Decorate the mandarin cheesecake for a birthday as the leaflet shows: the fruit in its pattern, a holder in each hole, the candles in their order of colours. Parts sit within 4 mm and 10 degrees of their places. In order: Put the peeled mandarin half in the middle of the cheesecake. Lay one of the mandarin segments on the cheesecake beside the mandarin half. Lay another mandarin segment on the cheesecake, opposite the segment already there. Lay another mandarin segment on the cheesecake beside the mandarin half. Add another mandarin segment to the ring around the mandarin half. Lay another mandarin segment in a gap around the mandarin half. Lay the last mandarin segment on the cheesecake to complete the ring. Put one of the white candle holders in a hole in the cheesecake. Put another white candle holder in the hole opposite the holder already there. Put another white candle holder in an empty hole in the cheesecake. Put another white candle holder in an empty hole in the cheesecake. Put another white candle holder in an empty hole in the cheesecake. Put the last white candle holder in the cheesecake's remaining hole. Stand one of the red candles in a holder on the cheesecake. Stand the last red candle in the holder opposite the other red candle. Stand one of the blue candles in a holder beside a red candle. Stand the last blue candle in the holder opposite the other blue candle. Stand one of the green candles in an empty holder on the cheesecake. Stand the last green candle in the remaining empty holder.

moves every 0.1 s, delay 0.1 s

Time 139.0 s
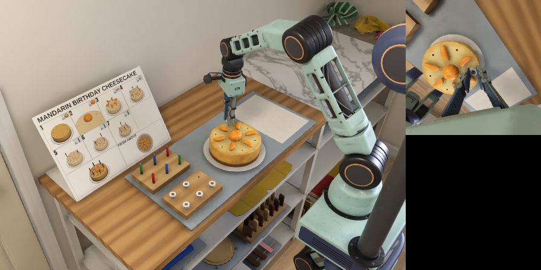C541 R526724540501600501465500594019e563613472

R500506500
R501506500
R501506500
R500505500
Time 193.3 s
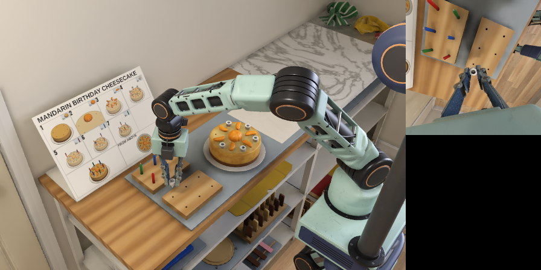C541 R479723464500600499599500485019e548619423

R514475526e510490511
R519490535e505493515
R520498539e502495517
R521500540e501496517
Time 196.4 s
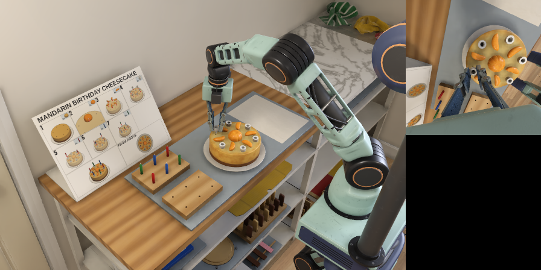C541 R514724527500600499599500485019e549618455

hold
hold
R500502500
R500503501
R500504501
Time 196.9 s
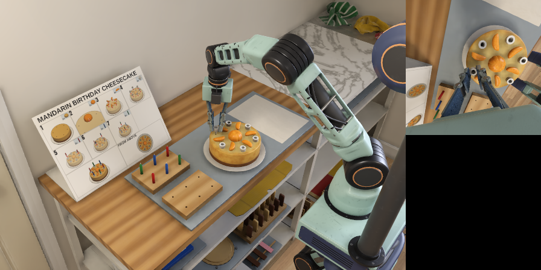C541 R514724527500600499599500485019e549618456

R500503500
R500503500
R500503500
hold
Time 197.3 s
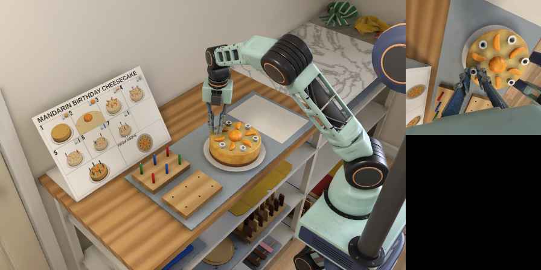C541 R514726527500600499599500485019e549618456

R500501500
hold
hold
R500502500
R500504500
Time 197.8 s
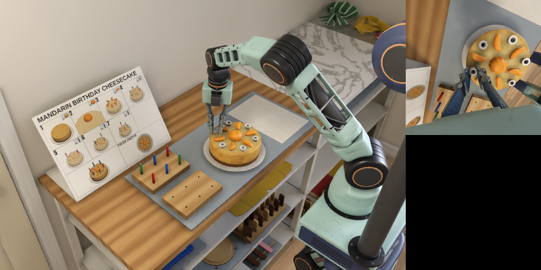C541 R514726527500600499599500485019e548619456

R500505500
R500505500
R501505500
R501505501
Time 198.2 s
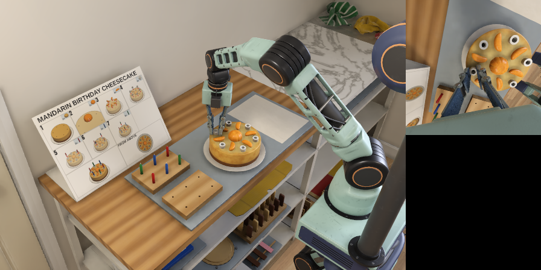C541 R514728527500600499599500485019e548619457

R500504500
R500504500
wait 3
R500502500
R500501500500500500515
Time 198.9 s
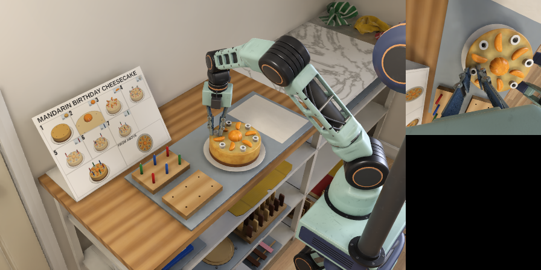C541 R514729527500600499599500485019e548619457

R501500500500500500508
hold
hold
R499500500
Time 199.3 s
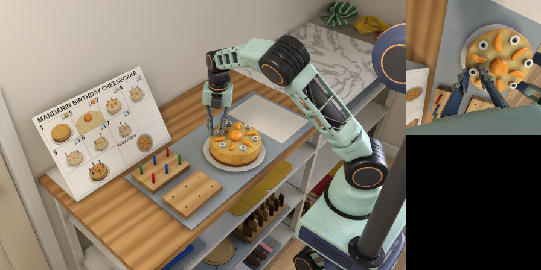C541 R515729528500600499599500485027e548619457

hold
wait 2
R500495500e499500497
R499488500
R498480499500499500500
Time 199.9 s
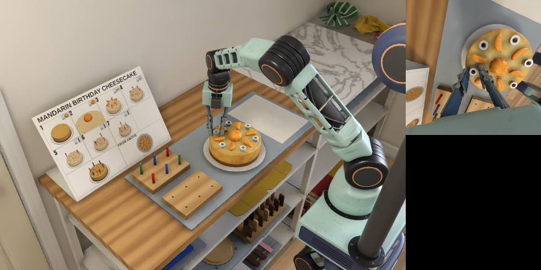C541 R514729528500600499599500485027e548619456

R494474498500496500496
R484476494500490500500
R474483490500485500500
R470492488499483499500
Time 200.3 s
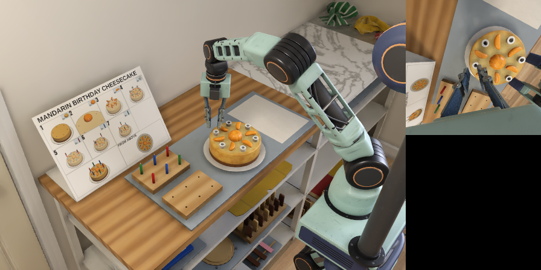C541 R511718526500600499600500493023e550617454

R471498488499482499500
R472501489500482500500
R474500489500483501500
R474500489500482501500
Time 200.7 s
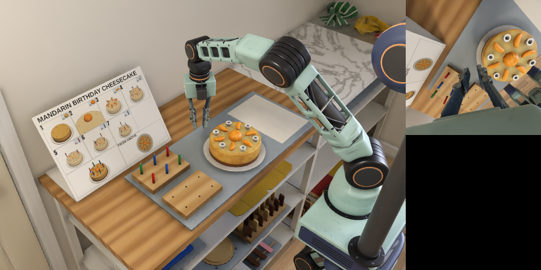C541 R498716521501600499598499519023e547619454

R475500490500482501500
R475501490500482500500
R475501489500483500500e489511499
R474501489500483500500
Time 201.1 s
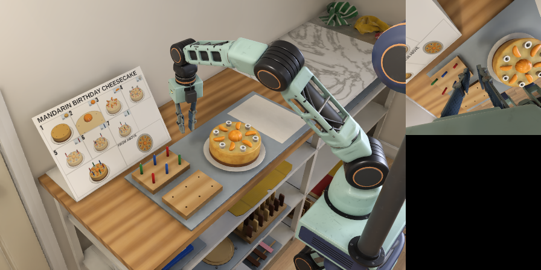C541 R487716517501600499589499545023e544622455

R474502489500484500500
R476508490500485501500
R479515491500487501500
R485520494500491501500
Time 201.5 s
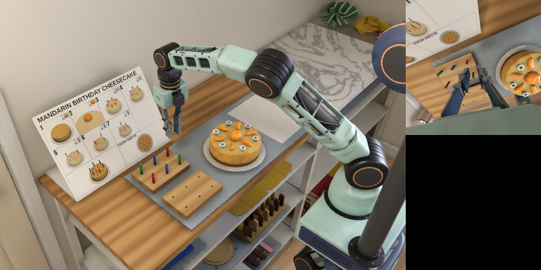C541 R477717513502600499578499563023e539628455

R492525497500494500500
R497525500
R499523500
R500519500500500501500
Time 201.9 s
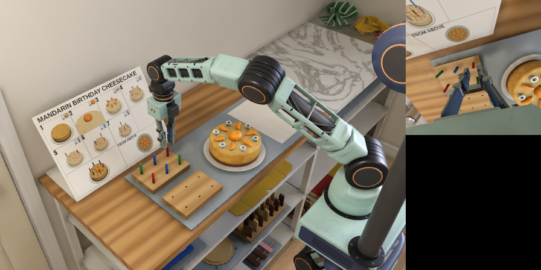C541 R471728511502600499569499572023e536633456

R499514500
R500510500
R500507500
R500503500
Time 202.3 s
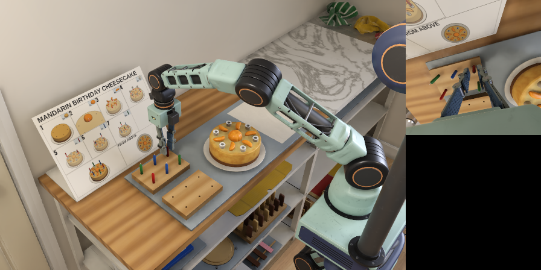C541 R471734511501600499569500573023e534635457

R500501500
hold
hold
R500500501
R500500502500500500478
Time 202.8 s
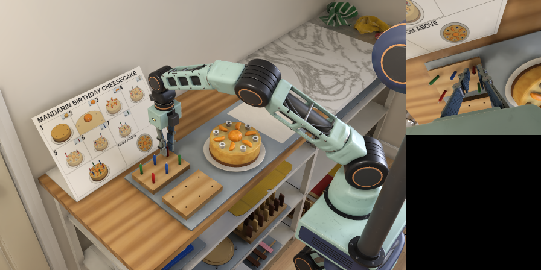C541 R471735511501600499569500572023e534635457

hold
hold
hold
hold
